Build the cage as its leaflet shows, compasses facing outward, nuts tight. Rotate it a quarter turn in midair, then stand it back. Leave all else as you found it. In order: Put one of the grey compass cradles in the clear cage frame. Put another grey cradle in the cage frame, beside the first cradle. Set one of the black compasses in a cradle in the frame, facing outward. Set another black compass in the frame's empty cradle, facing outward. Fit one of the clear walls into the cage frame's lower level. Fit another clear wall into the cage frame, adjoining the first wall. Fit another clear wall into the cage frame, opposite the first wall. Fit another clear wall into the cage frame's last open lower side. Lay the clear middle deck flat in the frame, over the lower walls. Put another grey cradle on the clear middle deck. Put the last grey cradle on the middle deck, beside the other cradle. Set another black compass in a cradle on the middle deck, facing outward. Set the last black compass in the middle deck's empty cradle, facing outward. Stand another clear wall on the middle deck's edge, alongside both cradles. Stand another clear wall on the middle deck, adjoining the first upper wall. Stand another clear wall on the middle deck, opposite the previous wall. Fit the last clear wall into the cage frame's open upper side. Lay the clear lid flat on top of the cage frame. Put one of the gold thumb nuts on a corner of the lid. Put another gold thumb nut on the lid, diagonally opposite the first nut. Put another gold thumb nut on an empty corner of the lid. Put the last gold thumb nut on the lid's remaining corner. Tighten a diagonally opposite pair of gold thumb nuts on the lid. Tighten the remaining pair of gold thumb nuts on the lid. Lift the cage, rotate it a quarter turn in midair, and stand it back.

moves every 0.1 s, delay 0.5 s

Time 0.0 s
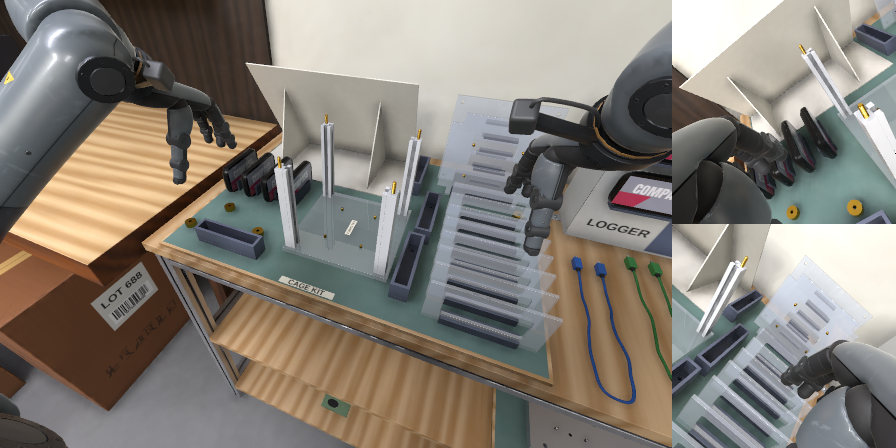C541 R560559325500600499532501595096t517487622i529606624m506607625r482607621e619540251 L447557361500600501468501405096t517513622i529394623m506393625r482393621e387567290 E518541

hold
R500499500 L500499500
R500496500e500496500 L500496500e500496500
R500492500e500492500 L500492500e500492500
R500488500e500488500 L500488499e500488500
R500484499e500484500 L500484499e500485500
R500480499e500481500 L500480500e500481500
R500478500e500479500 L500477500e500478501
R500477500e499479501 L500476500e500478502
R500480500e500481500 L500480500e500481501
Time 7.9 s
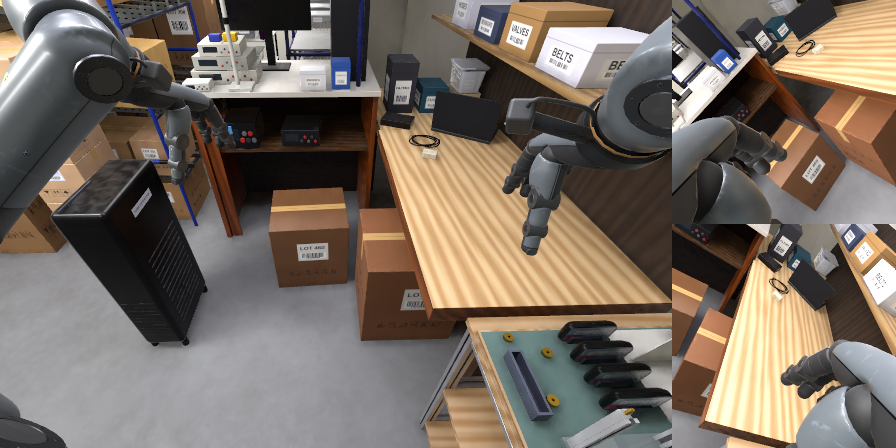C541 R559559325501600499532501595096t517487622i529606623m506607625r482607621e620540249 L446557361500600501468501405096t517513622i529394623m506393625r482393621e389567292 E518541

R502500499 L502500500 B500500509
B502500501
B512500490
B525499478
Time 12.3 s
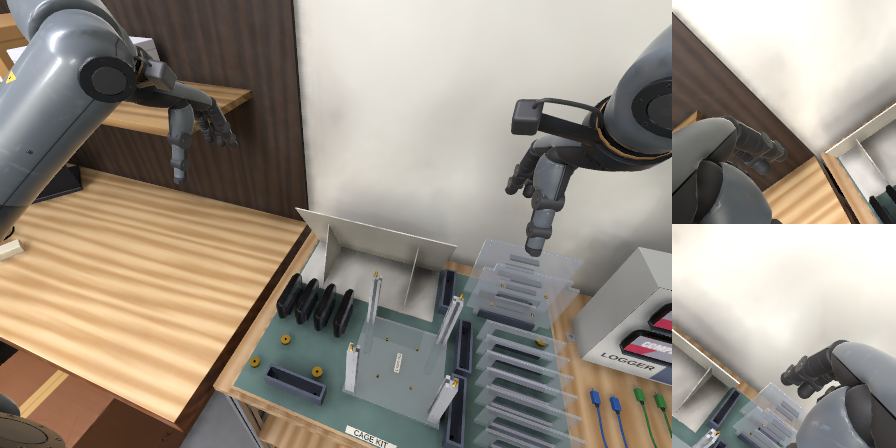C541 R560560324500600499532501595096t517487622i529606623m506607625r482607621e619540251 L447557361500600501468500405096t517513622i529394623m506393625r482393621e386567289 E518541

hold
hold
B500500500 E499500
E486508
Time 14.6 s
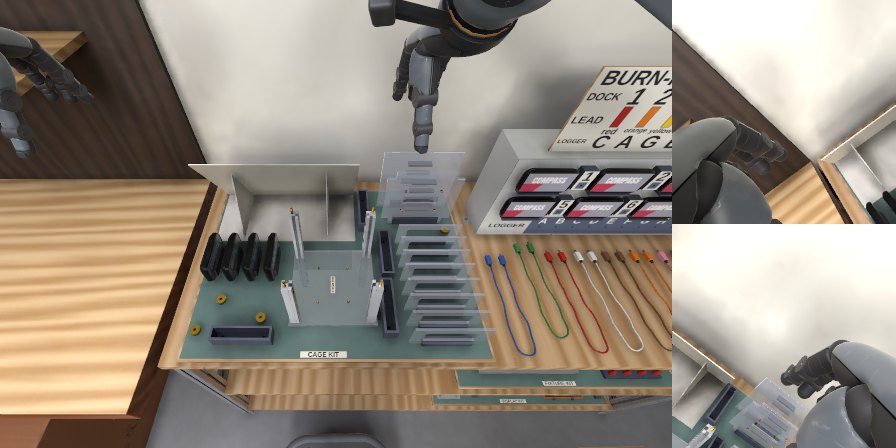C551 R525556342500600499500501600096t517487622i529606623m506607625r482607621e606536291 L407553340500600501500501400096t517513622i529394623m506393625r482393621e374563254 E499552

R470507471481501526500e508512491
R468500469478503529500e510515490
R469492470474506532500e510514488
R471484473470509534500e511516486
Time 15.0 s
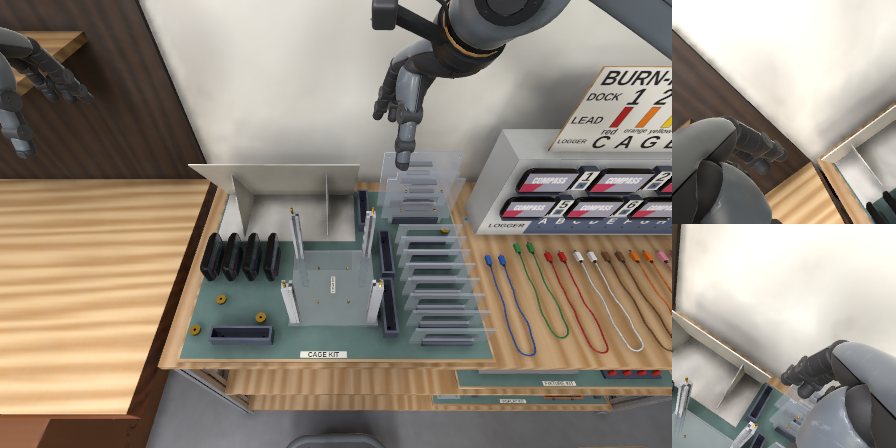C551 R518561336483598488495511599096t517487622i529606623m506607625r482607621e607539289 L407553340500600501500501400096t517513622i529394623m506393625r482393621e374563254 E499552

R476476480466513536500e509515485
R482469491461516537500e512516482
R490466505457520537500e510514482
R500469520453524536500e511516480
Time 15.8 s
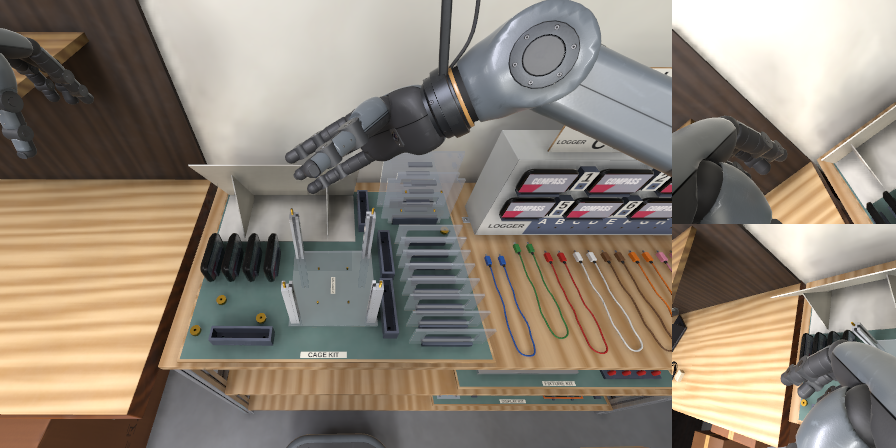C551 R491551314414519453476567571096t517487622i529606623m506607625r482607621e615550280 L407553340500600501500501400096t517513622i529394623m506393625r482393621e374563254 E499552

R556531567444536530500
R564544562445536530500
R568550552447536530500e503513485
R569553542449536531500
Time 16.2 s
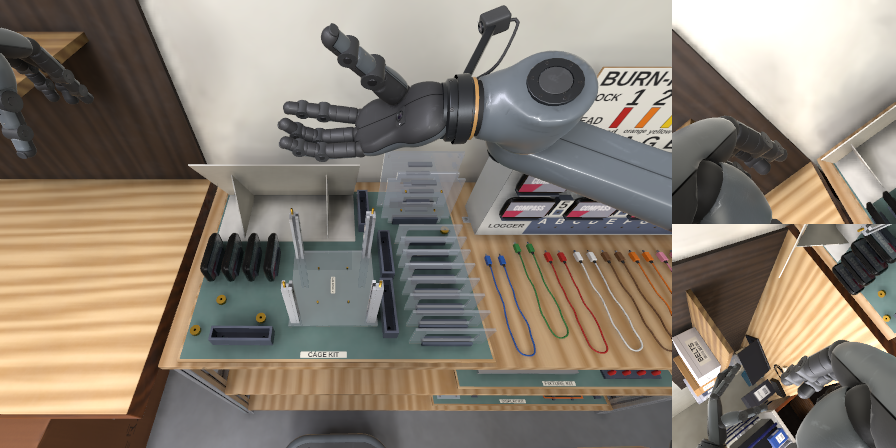C551 R494538330412452503455585526096t517487622i529606623m506607625r482607621e619556271 L407553340500600501500501400096t517513622i529394623m506393625r482393621e374563254 E499552

R566554529452535531500e500515490
R561551517455534531500e499514492
R554547506458532531500e499513493
R546543497461531530500e498514494
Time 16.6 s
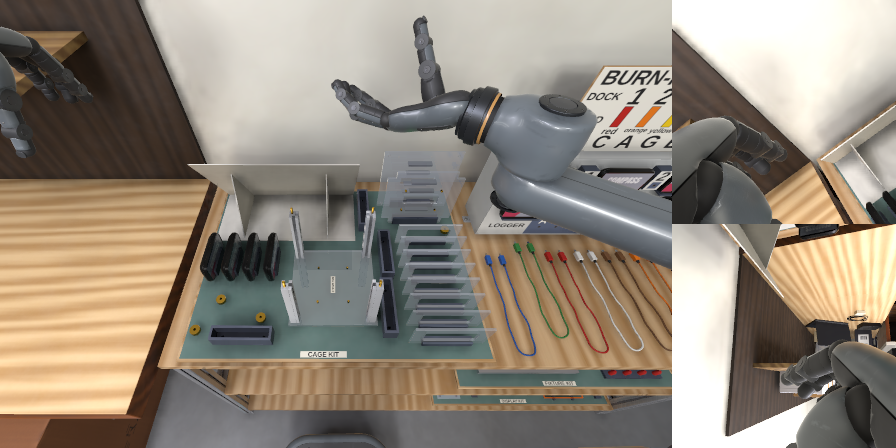C551 R519550361459459582423563493096t517487622i529606623m506607625r482607621e621560264 L407553340500600501500501400096t517513622i529394623m506393625r482393621e374563254 E499552

R538539489463528528500e498512494
R529533483467525525500e498510495
R522529479469522523500e499509494
R516524477472519521500e499508494
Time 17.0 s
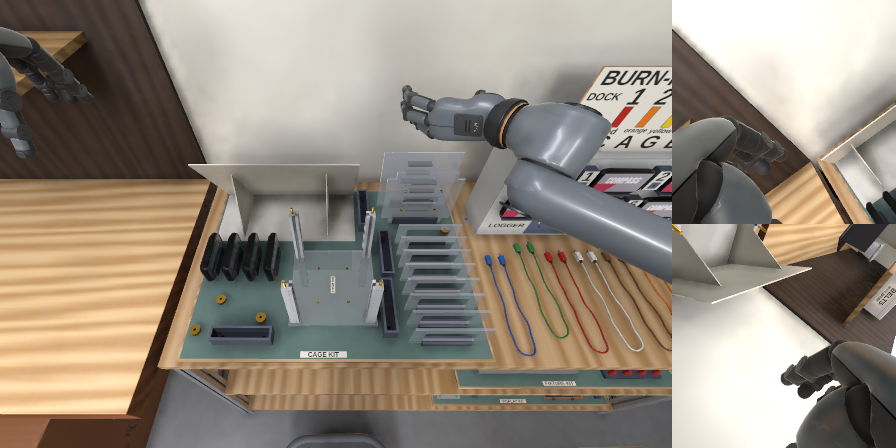C551 R550575375514522596402520509096t517487622i529606623m506607625r482607621e622565259 L407553340500600501500501400096t517513622i529394623m506393625r482393621e374563254 E499552

R511518477475516518500e499507494
R507514478478513515500e499506495
R504510481481511512500e499505497
R503507484484508510500e499504498
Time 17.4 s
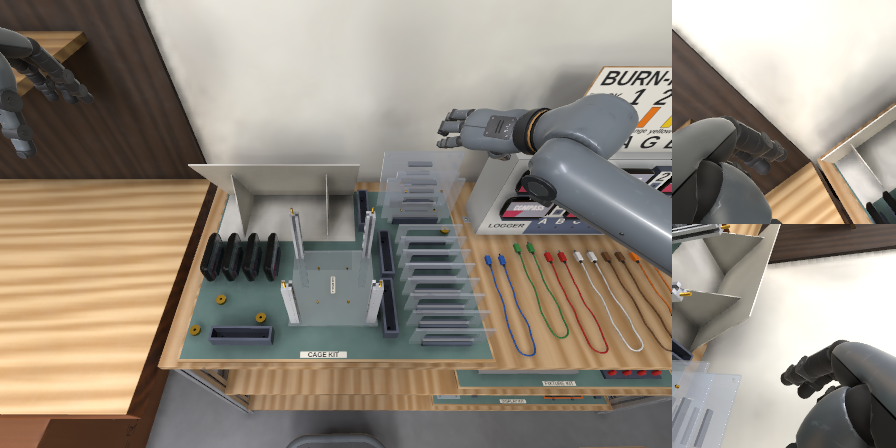C551 R567594369527576559412495547096t517487622i529606623m506607625r482607621e621570256 L407553340500600501500501400096t517513622i529394623m506393625r482393621e374563254 E499552

R502504487488506508500e499503498
R501503491492504505500
R500502495496502502500
hold
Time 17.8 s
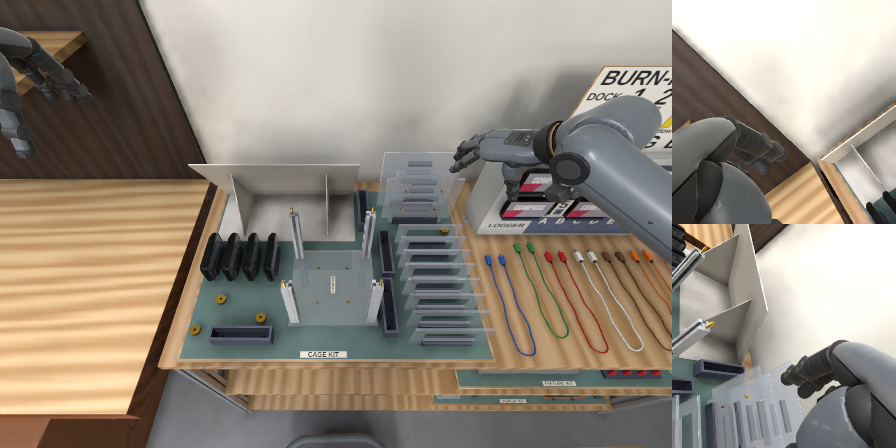C551 R571603358512597520428494569096t517487622i529606623m506607625r482607621e620574253 L407553340500600501500501400096t517513622i529394623m506393625r482393621e374563254 E499552

hold
R500499500500500500500
L500501500500501500500
L501505501499504501500
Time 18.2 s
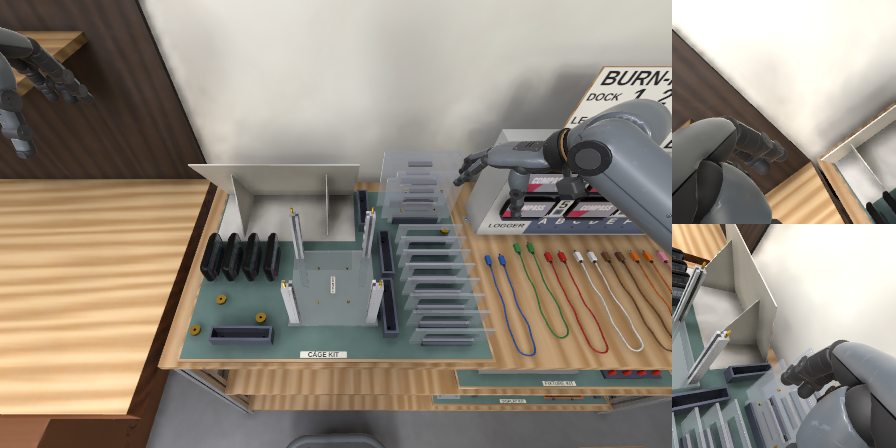C551 R572605352501600501436499577096t517487622i529606623m506607625r482607621e620575252 L407553340500600501500501400096t517513622i529394623m506393625r482393621e374563254 E499552

L502512504496509501500
L504519507494515501500
L506526509494521502500
L508533510494525502500
L511538511494530501500
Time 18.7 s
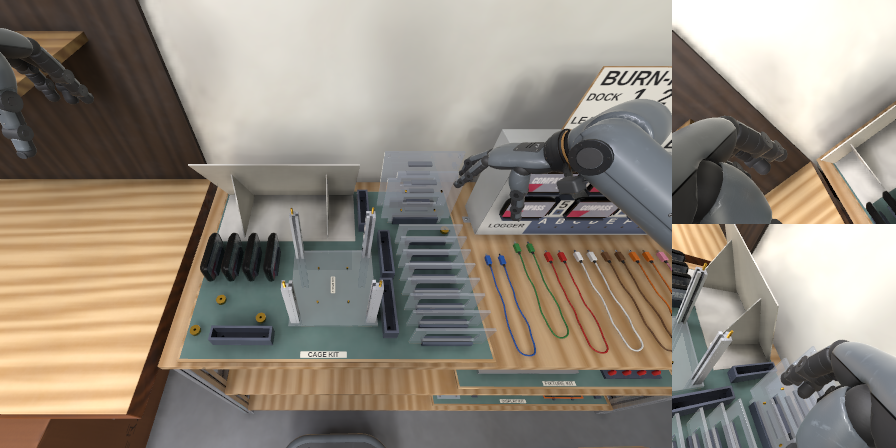C551 R572606351500600500436500577096t517487622i529606623m506607625r482607621e620575252 L407554340500600501499501400096t517513622i529394623m506393625r482393621e374564254 E499552

L513541511495533500500
L515543510496535498500
L517543510498535497500e507511512
L518542509501533496500e506507510
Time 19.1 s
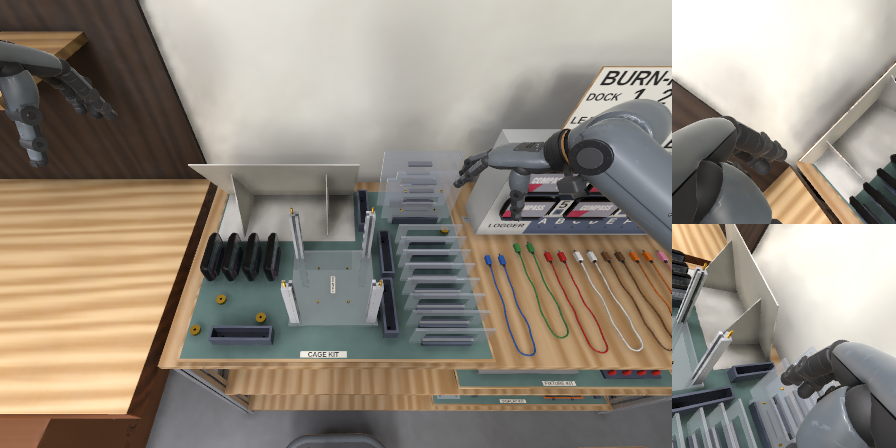C551 R572605351500600500436500577096t517487622i529606623m506607625r482607621e620575252 L409561343496600493478493403096t517513622i529394623m506393625r482393621e374565256 E499552

R500500500 L518540508503531495500e506507509
L518536507504528494500e507508509
L516531505504523494500e506507508
L513525504504518495500e505506506
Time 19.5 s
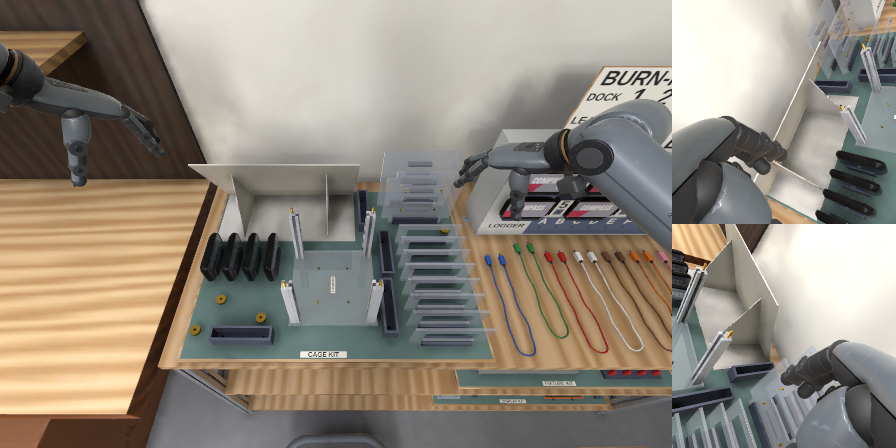C551 R572605351500600500436500577096t517487622i529606623m506607625r482607621e620575252 L414579347492599488435485425096t517513622i529394623m506393625r482393621e377570261 E499552

L510519502503513496500e503504504
L507511501502508497500e502502502
hold
L500500500501501500500
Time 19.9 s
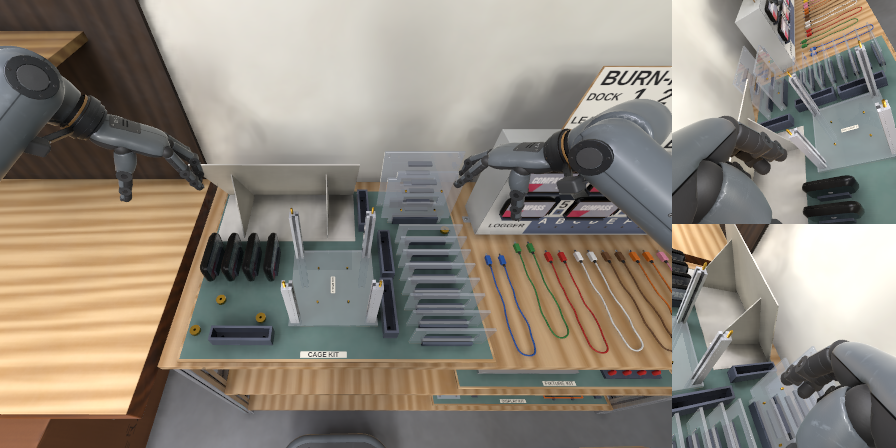C551 R572606351500600500436500577096t517487622i529606623m506607625r482607621e620575252 L422597351494600494407492463096t517513622i529394623m506393625r482393621e380573266 E499552

hold
hold
L502499502497496500500r500501500
L503499506494493500500r500502500
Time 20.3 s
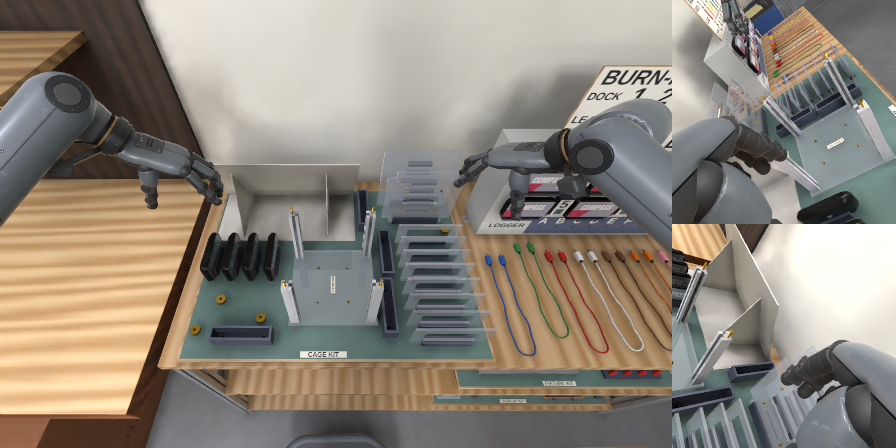C551 R572605351500600500436500577096t517487622i529606623m506607625r482607621e620575252 L427605353500600499401499483096t517513622i529394623m506393625r482393621e382574268 E499552

L504499510491489500500t500496501i500502501m500501500
L506499512488486501500t500498501m500502500r500502500
L507499515485482501500t500494502i500505502m500505500
L507498517483479501500t500498501i500501501m500503500r500502500
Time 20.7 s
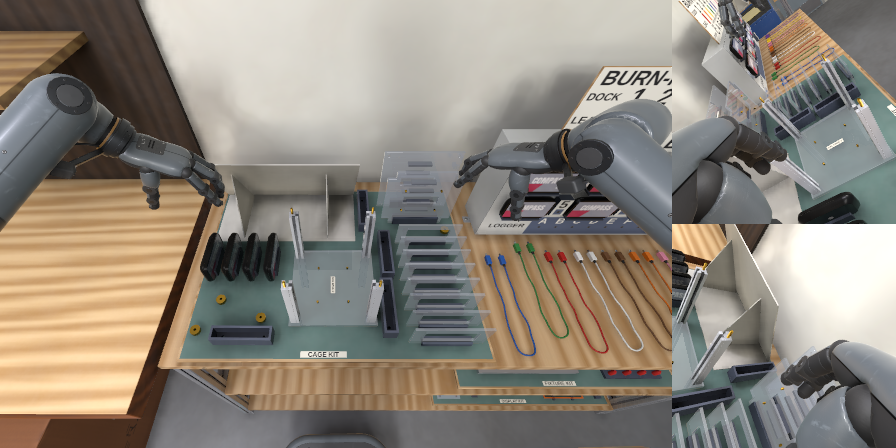C551 R572606351500600500436500577096t517487622i529606623m506607625r482607621e620575252 L427606353500600500401500484096t517513622i529394623m506393625r482393621e382575268 E499552

L508498518482478501500i500503501m500501500r500502500
L508499518482478501500t500495501i500505501m500501500r500503500
L508499518482478501500t500498500i500501500
L507499518482478501500t500493501i500502500m500503500r500503500
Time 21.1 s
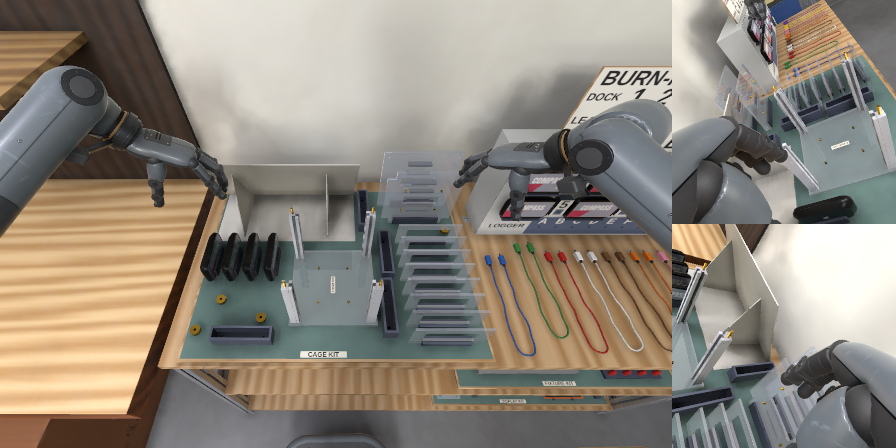C551 R572606351500600500436500577096t517487622i529606623m506607625r482607621e620575252 L429605356500599487405496469096t517510623i529395624m506394625r482395621e385574274 E499552

L507499518482478501500t500500499i500499499
L507499517482477502500t500498500i500501500m500501500r500504500
L507499517482477502500t500490501i500506501m500504500
L507499517482477501500t500499500i500504500m500505500r500503500
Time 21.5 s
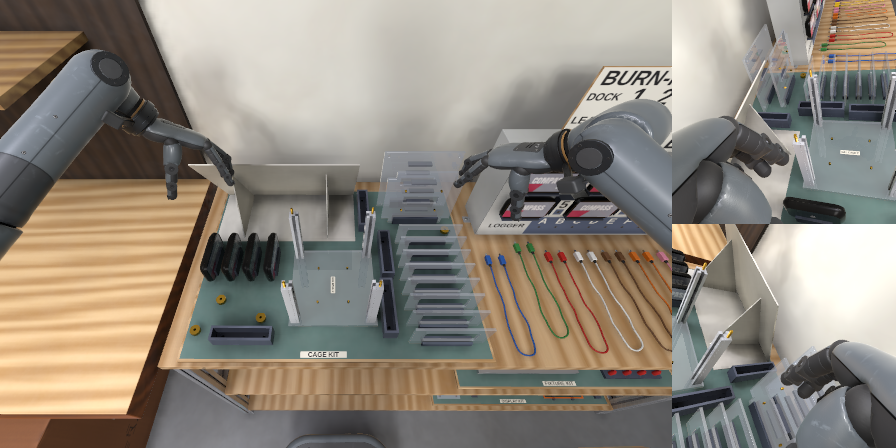C551 R572606351500600500436500577096t517487622i529606623m506607625r482607621e620575252 L432604363508592461420483443092t517507624i528400625m506397625r482398621e391572284 E499552

L507499516484477501500t499500500i500499500m500501500r500502500
L506499516484476502500t500494500i500502500m500502500r500503500
L506499515485476502500t500500499i500502499m500503500
L506499515486475502500t500496500i500502500m500503500r500503500
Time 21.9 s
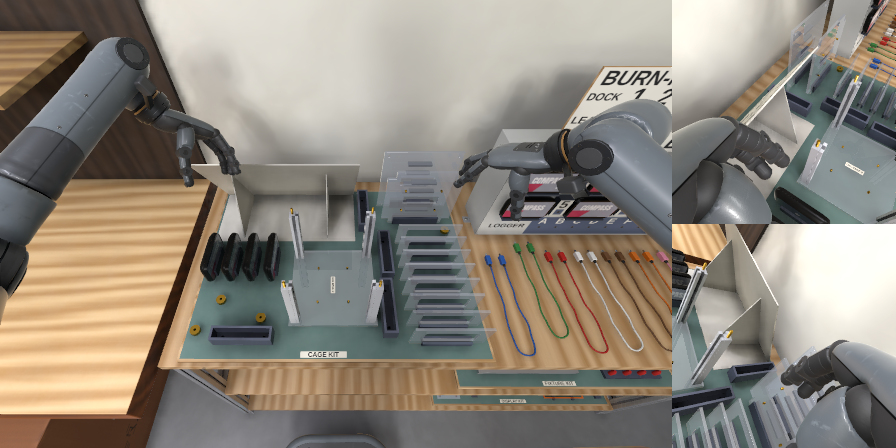C551 R572606351500600500436500577096t517487622i529606623m506607625r482607621e620575252 L436603370523578442443463427086t517503624i528401625m506400625r483402621e399569293 E499552

L507499515487474503500t500503499i500498499m500502500
L507498514488474504500t500500499i500504500m500505500r500503500
L507498514489474504500t500496500i500503500m500502500e499497500
L507498513490473504500t500498500i500501500m500502500r500502500
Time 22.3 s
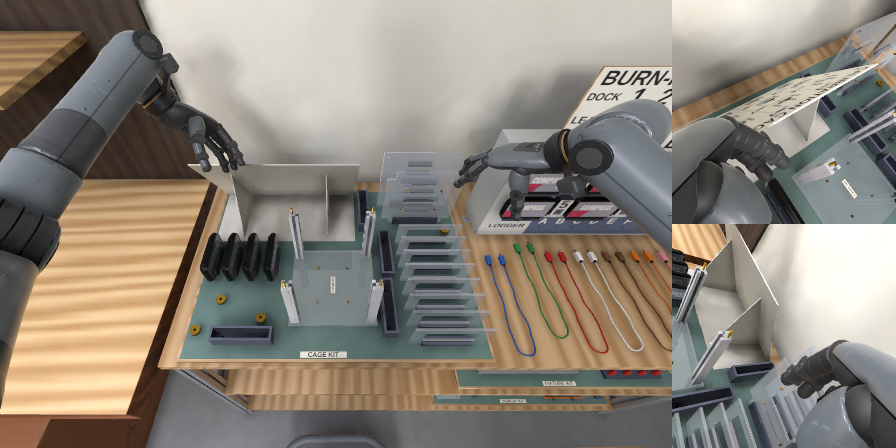C551 R572606351500600500436500577096t517487622i529606623m506607625r482607621e620575252 L440603377545561435470442424078t517498624i528404626m506403625r483405621e407566300 E499552

L507498513490472505500r500503500
L507498513491473505500t500493500i500503500m500502500r500504500
L508497513492473505500t500499500i500501500m500502500r500502500
L508498512491473506500t500498500i500504500m500505500r500503500
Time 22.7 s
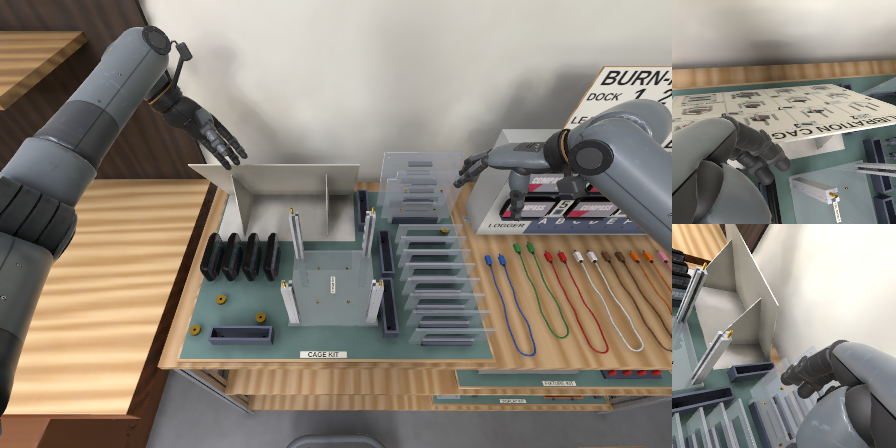C551 R572606351500600500436500577096t517487622i529606623m506607625r482607621e620575252 L443602384566551445501426433073t517497624i528407625m506407624r483408621e410564303 E499552

L508498512491473506500i500504500m500505500
L509497513491472505500t500498500i500504500m500505500r500504500
L510496513491472505500i500504500
L510496512492473506500t500494500r500503500
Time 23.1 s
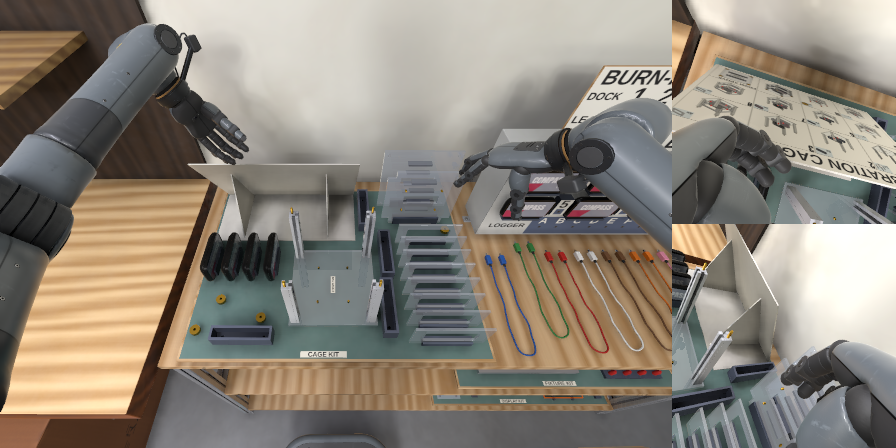C551 R572605351500600500436500577096t517487622i529606623m506607625r482607621e620575252 L447600391581549468530418452067t517493624i528409625m506409624r484412621e410564303 E499552

L509497512492473506500t501484499i499508500m500504500
L509497512492474505500t500498500i500504500r500502500
L508497511493478505500t500497500i500503500m500503500e519488510
L507497509494482504500t499506500r500502500
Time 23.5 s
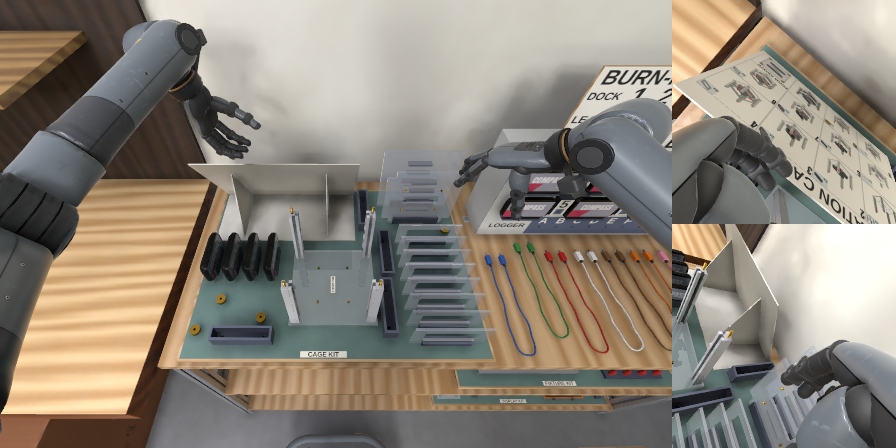C551 R572605351500600500436500577096t517487622i529606623m506607625r482607621e620575252 L451600397585553495552416481060t517491624i527414625m506415625r484415621e411563304 E499552

L505498506496487503500
L503499504497491502500
L501500502498495501500
hold
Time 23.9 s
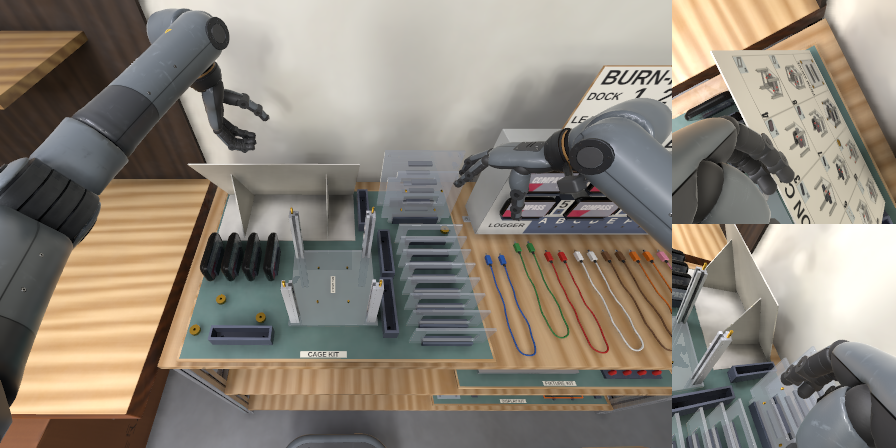C551 R572605351500600500436500577096t517487622i529606623m506607625r482607621e620575252 L455599403577561521559421514045t518481623i527420625m506419625r484418621e418561307 E499552

hold
hold
L498504494502504501500
L497510486503508503500
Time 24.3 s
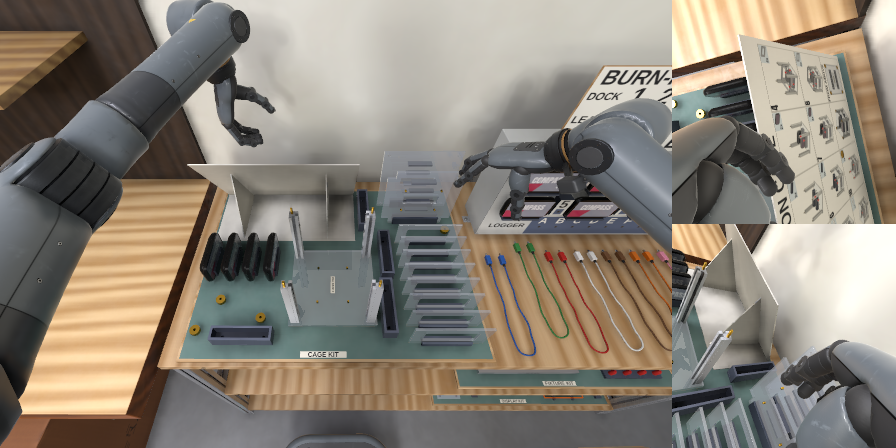C551 R572605351500600500436500577096t517487622i529606623m506607625r482607621e620575252 L457598407568566531558425532049t517486623i527421625m506420625r484420621e425557310 E499552

L495517478504513506500
L494521472505518507500
L493526466506522508500
L493530461506524510500
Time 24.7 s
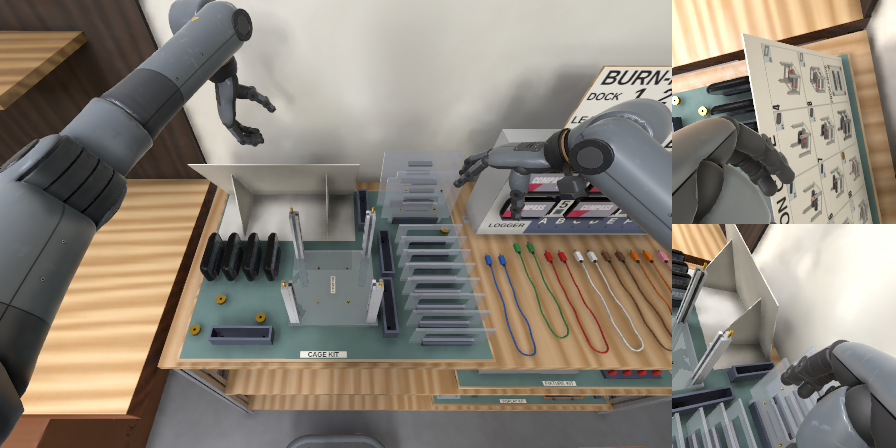C551 R572605351500600500436500577096t517487622i529606623m506607625r482607621e620575252 L457598407568566532558425533050t517487623i527421625m506420625r484420621e426557310 E499552

L493531459507525510500e464513471
L493531458507526510500e466508470
L493532457507527511500
L493531458507526510500
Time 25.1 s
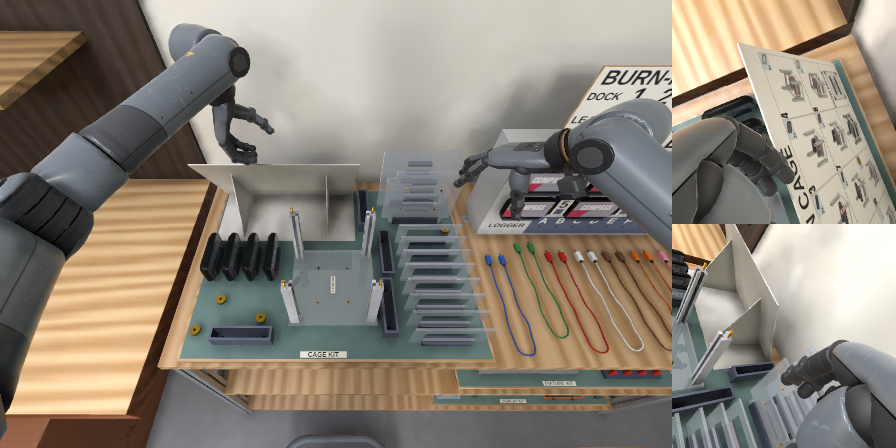C551 R572605351500600500436500577096t517487622i529606623m506607625r482607621e620575252 L455606396567571522570430513050t517487623i527421625m506420625r484420621e414565304 E499552

L493531459507526510500
L494532458507526510500
L494532458507526510500
L494532457507526510500
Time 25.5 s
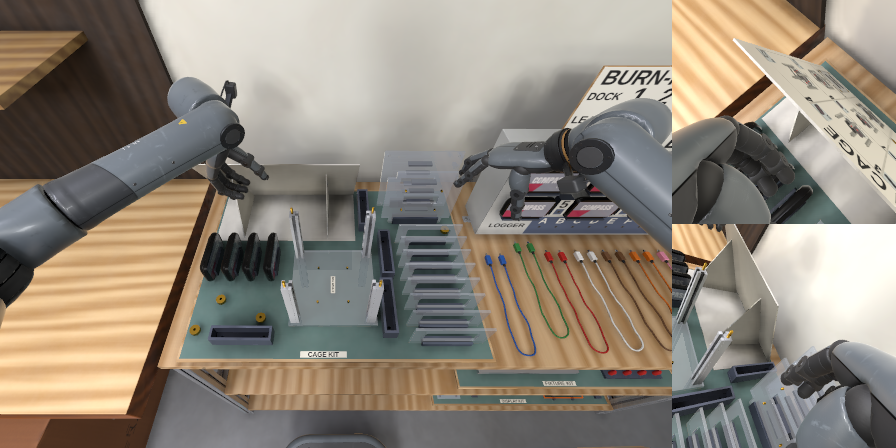C551 R572605351500600500436500577096t517487622i529606623m506607625r482607621e620575252 L451620378559580506579443477050t517487623i527421625m506420625r484420621e398571292 E499552

L493532457508526511500e483495471
L493532457508525511500
L494531457507525510500
L494532457507526510500
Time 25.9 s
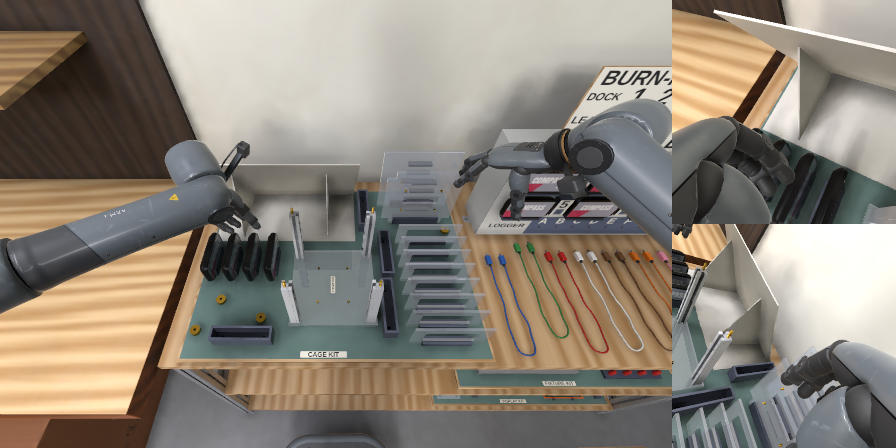C551 R572605351500600500436500577096t517487622i529606623m506607625r482607621e620575252 L447635359545589494570460441050t517487623i527421625m506420625r484420621e387573278 E499552

L494532458507525510500
L495531458507524509500
L495526464507521508500
L495522470505518507500e497499485
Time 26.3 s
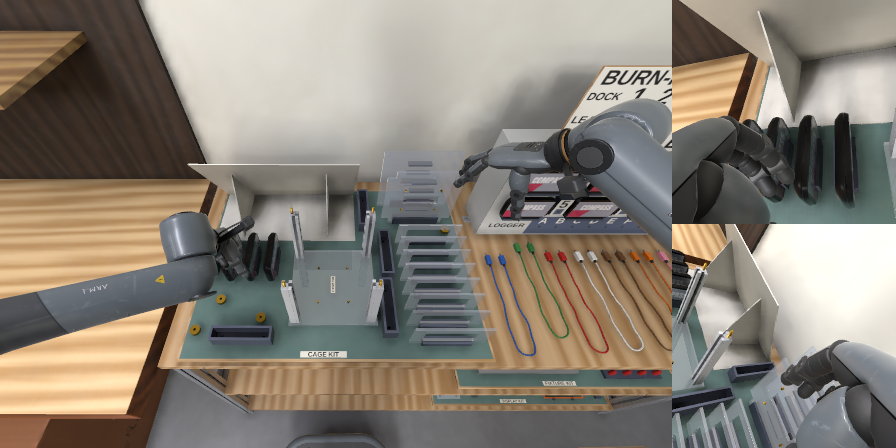C551 R572605351500600500436500577096t517487622i529606623m506607625r482607621e620575252 L444649340526596491546480414050t517487623i527421625m506420625r484420621e379572265 E499552

L497517478504513505500e498499491
L498511485503509503500e499500492
L499506493501504502500
L499502499500501501500
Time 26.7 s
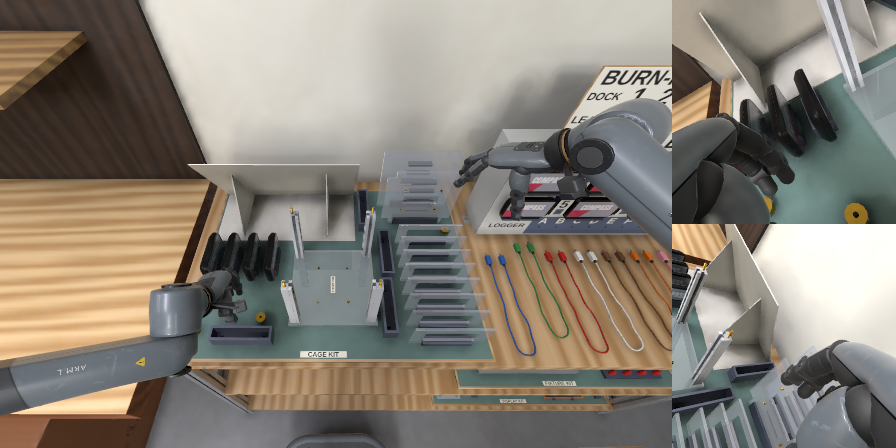C551 R572605351500600500436500577096t517487622i529606623m506607625r482607621e620575252 L440663322508600495513494401050t517487623i527421625m506420625r484420621e376572253 E499552

L500500500
hold
hold
hold
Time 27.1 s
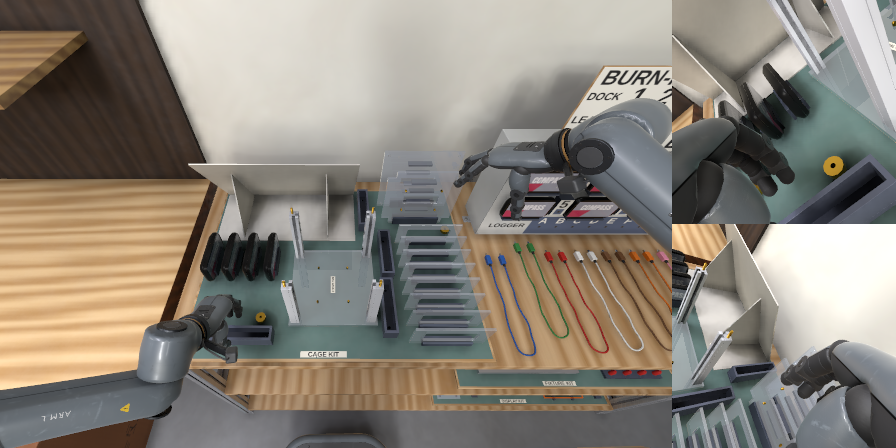C551 R572605351500600500436500577096t517487622i529606623m506607625r482607621e620575252 L439669314500600500495500400050t517487623i527421625m506420625r484420621e375572248 E499552

L500508502
L499516503
L499520502
L499521501501500500500
L500519500
L500515500
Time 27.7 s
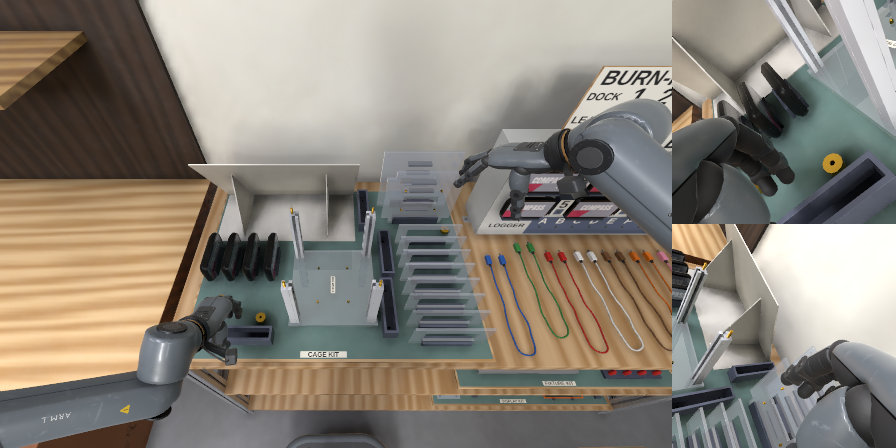C551 R572605351500600500436500577096t517487622i529606623m506607625r482607621e620575252 L439669314500600500495500400050t517487623i527421625m506420625r484420621e375572247 E499552

L500509500
hold
hold
Lt500497500i500503500m500503500r500503500
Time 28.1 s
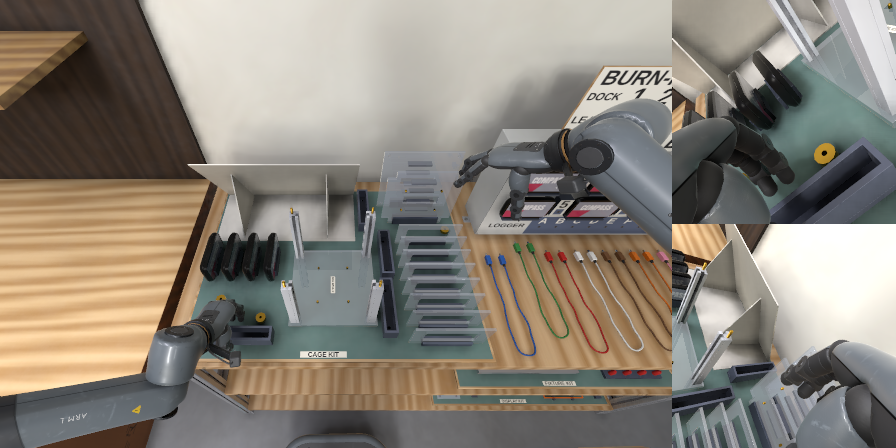C551 R572605351500600500436500577096t517487622i529606623m506607625r482607621e620575252 L438677315500600500495500400050t517487623i527421625m506420625r484420621e377578247 E499552

Lt500495500i500505500m500505500r500505500
Lt500495500i499505500m500505500r500505500
Lt500496500i499506500m500505500r500505500
Lt500496500i499506500m500505500r500505500
